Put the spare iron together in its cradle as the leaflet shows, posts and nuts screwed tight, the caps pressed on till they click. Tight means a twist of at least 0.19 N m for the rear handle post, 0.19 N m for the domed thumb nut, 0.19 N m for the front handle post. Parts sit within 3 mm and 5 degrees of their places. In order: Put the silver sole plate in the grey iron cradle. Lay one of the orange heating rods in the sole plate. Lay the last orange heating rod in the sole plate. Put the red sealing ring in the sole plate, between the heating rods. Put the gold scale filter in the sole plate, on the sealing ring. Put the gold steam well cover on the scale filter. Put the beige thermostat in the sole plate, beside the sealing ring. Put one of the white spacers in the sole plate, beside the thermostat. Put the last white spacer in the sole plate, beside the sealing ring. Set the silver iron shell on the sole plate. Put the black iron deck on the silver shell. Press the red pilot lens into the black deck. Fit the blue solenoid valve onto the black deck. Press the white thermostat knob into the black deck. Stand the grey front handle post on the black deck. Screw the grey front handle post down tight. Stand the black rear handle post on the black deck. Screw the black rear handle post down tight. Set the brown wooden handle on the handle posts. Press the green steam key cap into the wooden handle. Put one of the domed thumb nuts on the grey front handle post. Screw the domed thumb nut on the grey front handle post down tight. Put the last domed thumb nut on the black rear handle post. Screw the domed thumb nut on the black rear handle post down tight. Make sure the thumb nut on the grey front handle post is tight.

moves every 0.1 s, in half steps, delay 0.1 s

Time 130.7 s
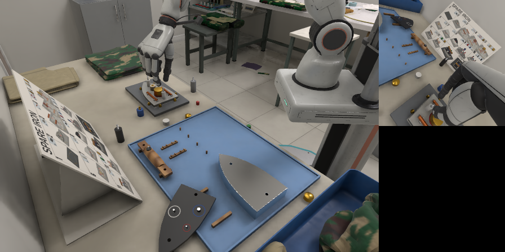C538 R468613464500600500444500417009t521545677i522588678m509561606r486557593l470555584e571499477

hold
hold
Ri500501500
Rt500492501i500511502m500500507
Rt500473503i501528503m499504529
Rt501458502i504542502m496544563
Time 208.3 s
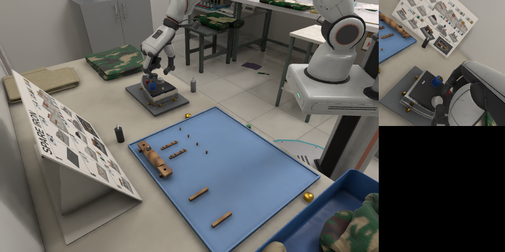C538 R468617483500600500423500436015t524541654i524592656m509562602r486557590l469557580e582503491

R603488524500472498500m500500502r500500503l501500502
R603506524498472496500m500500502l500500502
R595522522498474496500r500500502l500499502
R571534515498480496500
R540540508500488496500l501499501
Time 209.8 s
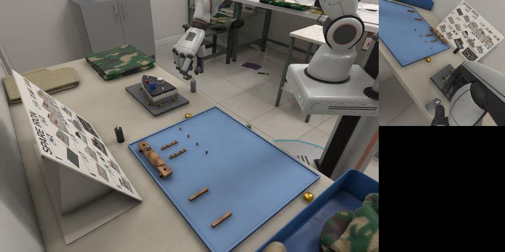C538 R498625490500600500443500418018t524539654i524594656m509562605r486557594l470555584e590498495

R500508500
R502510500
R504510500
R502510500
R502510500
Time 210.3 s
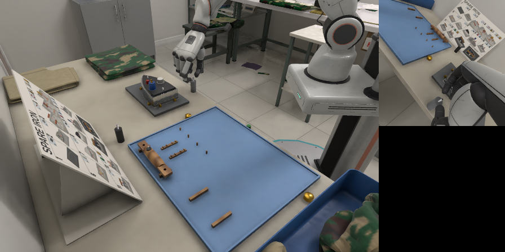C538 R498628490500600500443500418018t524539654i524594656m509562605r486557594l470555584e588499495

R502510500
R502508500500500500500
R502508500
R502508500
R502510500
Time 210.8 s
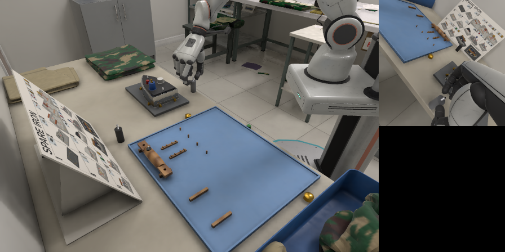C538 R498631490500600500443500418018t524539654i524594656m509562605r486557594l470555584e586500496

R502510500
R502510500
R502508500
R502504500
R502500500
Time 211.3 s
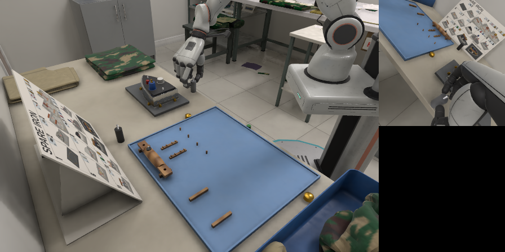C538 R498634490501600500443500418018t524539654i524594656m509562605r486557594l470555584e585501496

hold
hold
Rt500506500i500495500
hold
Ri500495500
Ri501495500
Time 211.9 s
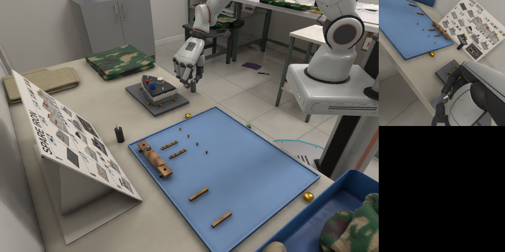C538 R498634490500600500443500418010t524544654i525590657m509562605r486557594l470555584e585501496

Ri500495500
Rt500497501i500499500
Rt500500499i500499499m500500499r500500499
Rt501503498i501497498m500500496r500500496l500501497
Rt501505498i501495497m500500495l501501496
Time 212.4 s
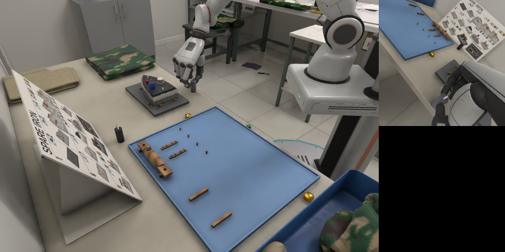C538 R498634490500600500443500418009t524544654i525587656m509562603r486557593l470556583e585501496

Rm500500495r500500496
Rt501505499i501494498m500500496r500500496l501501496
Rm500500496r500500496
Rm500500496r500501496l500501497
Rm500500496r500501496l500501497
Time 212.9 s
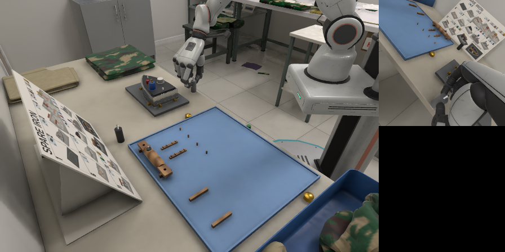C538 R498634490500600500443500418008t525545654i526586656m509562596r486557586l470557577e585501496

Rm500500496r499501496l500501497
R500484500m500500496r499501496l500501497
R498458500
R484436501m500502498r500502498l500501498
R460426502
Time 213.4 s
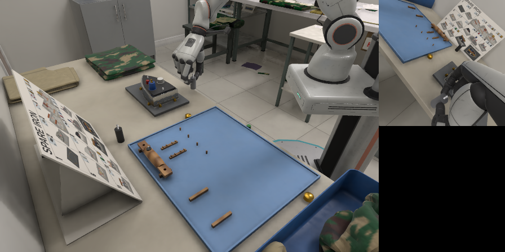C538 R496627490500600500443500418008t525545654i526586656m509562590r486559581l469559573e588499495

R432430501
R414446502t500506498m500501499r499502498
R406460504
R404464504
R404462504
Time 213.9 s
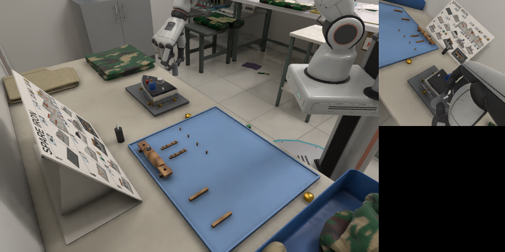C538 R473613491501600500444501417009t524545654i526586656m509564589r485561579l469560572e578507496

R404458502500500502500
R408470500
R418494500
R440518501
R470534501
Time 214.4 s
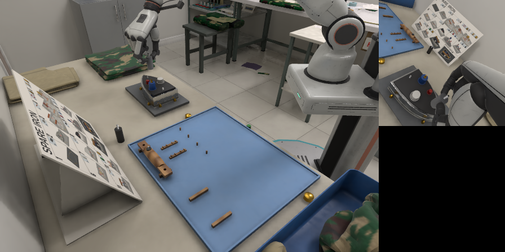C538 R450609491502600500444501417009t524545654i526586656m509564589r485561579l469560572e562525498

R494532500500500504500
R502516500
hold
hold
hold
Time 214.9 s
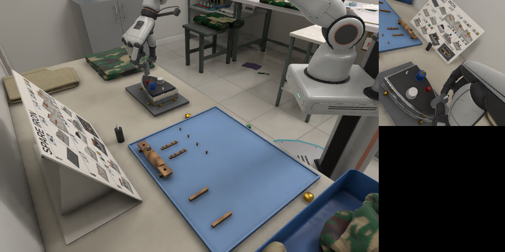C538 R449613491501600500444501417009t524545654i526586656m509564589r485561579l469560572e561527498

R502502500
R502506500
R502508498
R502506498
R502502500
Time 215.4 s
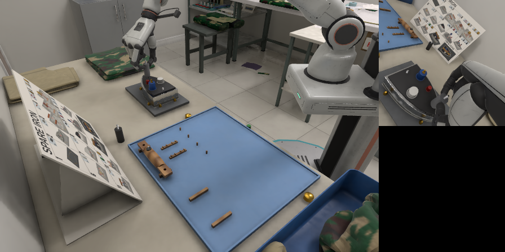C538 R449615491501600500444500417009t524545654i526586656m509564589r485561579l469560572e560527498

R502500500
R502500500
R502502500
R502502500
R502504500
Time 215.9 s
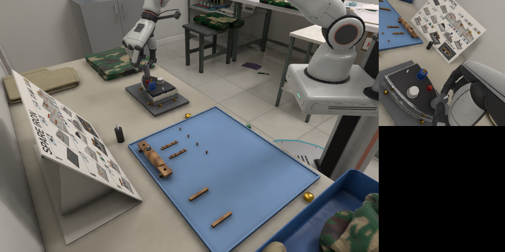C538 R449616491501600500444500417009t524545654i526586656m509564589r485561579l469560572e560527498

R502504500
R502504500
R502502500
hold
R502504500
R502508500
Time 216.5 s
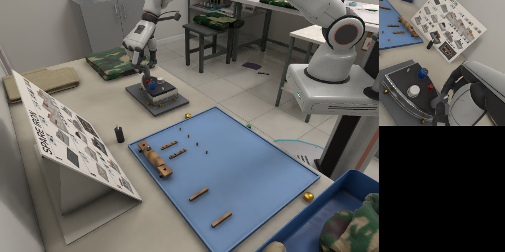C538 R449617491500600500444500417009t524545654i526586656m509564589r485561579l469560572e560528498

R502498500
R502496500
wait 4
Rt501505498i501496498m500500501r500500501l500500501
Rt500497500i500503500m500500503r500499502l500499502
Rt499495500i501505500m500499504r500499503l501499503
Rt495497500i505503500m500499504r500499503l501499503
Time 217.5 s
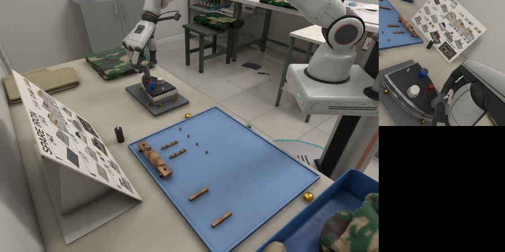C538 R449617491501600500444500417012t524543654i526588656m509564591r485560581l468559574e560528498

Rt490501500i510499500m500500503r500500503
Rt486505500i512495500m500500502r500500502l501500502
Rt488506500i510494500m500500502r500500502
Rt496506500i504494500m500500502l501500502
Rt503507499i498493498
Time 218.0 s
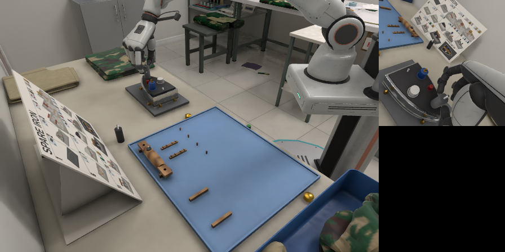C538 R449617491501600500444500417006t508546654i541584656m509564596r486560585l469558577e560528498

Rt506509498i494492497m500500501r500499501
Rt506506499m500500501
Rt506505499
Rt507504498i496495497m500500501r500500501l500500501
Rt508504498i494495497
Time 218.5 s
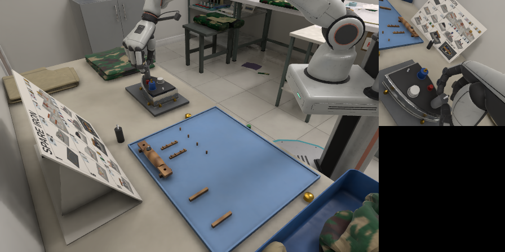C538 R449617491501600500444500417001t511550654i538582656m509564597r486559587l469558578e560528498

Rt509504498i493496497
Rt510504497i493496497
Rt510505497i494495497
Rt510506497i496494497m500500501
Rt508507497i498494497
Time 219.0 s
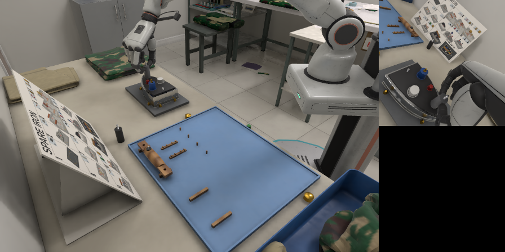C538 R448617491501600500444500417008t521545655i527585656m509564598r486559587l469558579e560528498

Rt504500500i498501500
Rt502497500i499503500
Rt501496499i499505499
Rt498497499i502503499
Rt492499500i508501500
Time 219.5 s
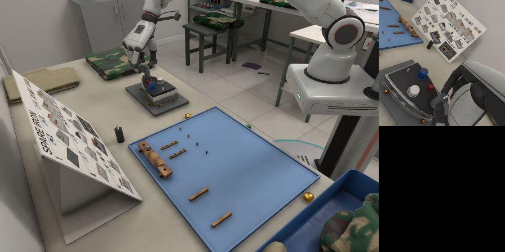C538 R449617491501600500444500417014t525541654i525590656m509564599r486559587l469558579e560528498

Rt486503500i513497500
Rt485506500i513494500
Rt491507500i507493500
Rt499508499i500493499
Rt505509499i495492498
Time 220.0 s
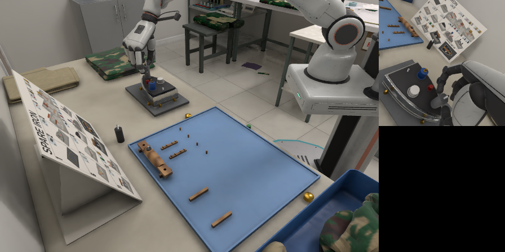C538 R449617491501600500444500417005t508547654i541584656m509564599r486559587l469558579e560528498

Rt506508498i495492497
Rt506505499i496494498
Rt507504498i496495497
Rt508503498i495496497
Rt509503498i494496497
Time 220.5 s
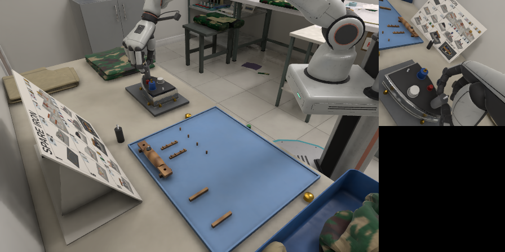C538 R448617491501600500444500417002t512550654i537582656m509564599r486559587l469558579e560528498

Rt510504497i494496497
Rt510505497i494495497
Rt510506497i494495497
Rt509507497
Rt508507497
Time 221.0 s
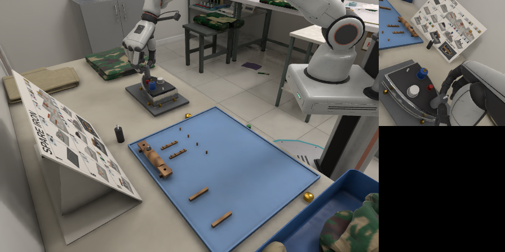C538 R448617491501600500444500417008t521545655i526586656m509564599r486559587l469558579e560528498

Rt503498499i499502500
Rt502495500i500505500
Rt500496500
Rt494498500i505502500
Rt487502500i511498500
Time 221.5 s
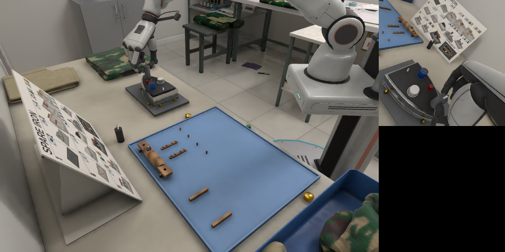C538 R449617491501600500444500417015t525541654i525590656m509564599r486559587l469558579e560528498

Rt485505500i514495500
Rt489507500i510494500
Rt496507499i503494499
Rt503508499i497492498
Rt506509498i495491497
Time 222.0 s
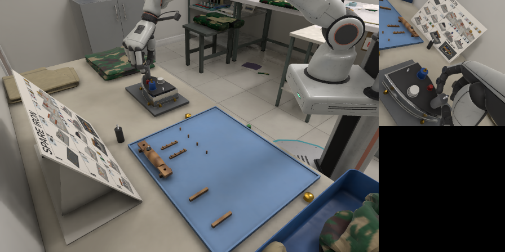C538 R449617491501600500444500417003t509549654i540583656m509564599r486559587l469558579e560528498

Rt507505499i496494498
Ri496495498
Rt507504498i495496497
Rt508503498i494496497
Rt510503498i494496497
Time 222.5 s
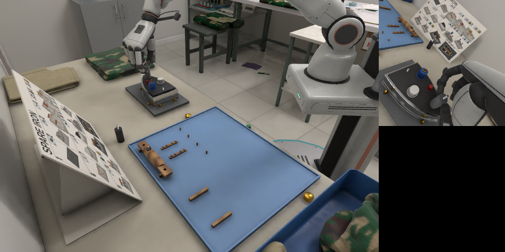C538 R448617491501600500444500417002t512549654i536582656m509564599r486559587l469558579e560528498

Rt511504497i494496497
Rt510505497i494495497
Rt509506497i495494497
Rt508507497
Rt504499500i499501500
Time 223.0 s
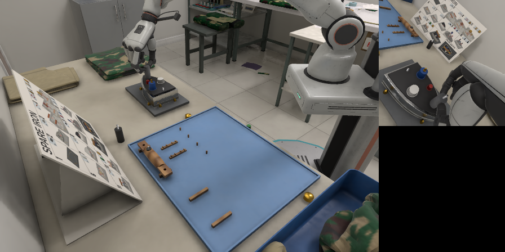C538 R448617491501600500444500417008t523545654i526585656m509564599r486559587l469558579e560528498

Rt502496500i499505500
Rt501496500i499505500
Rt497497499i503503499
R502498500t490500500i509500500
Rt485504500i513496500
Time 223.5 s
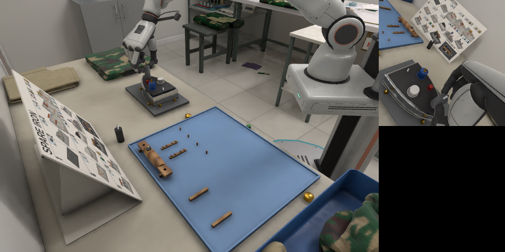C538 R449617491501600500444500417015t523541654i527590656m509564599r486559587l469558579e560528498

Rt486506500i512494500
Rt493507499i506493499
Rt501508499i499493499
Rt506509499i495492498
Rt507506499i495493498
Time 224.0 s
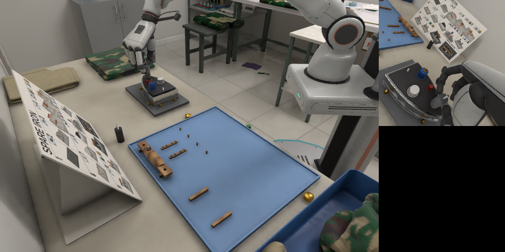C538 R449617491501600500444500417001t509550654i539581655m509564599r486559587l469558579e560528498

Rt506505499
Rt507504498i496495497
Rt508504498i495496497
Rt509503498i494496497
Rt510504497i494496496
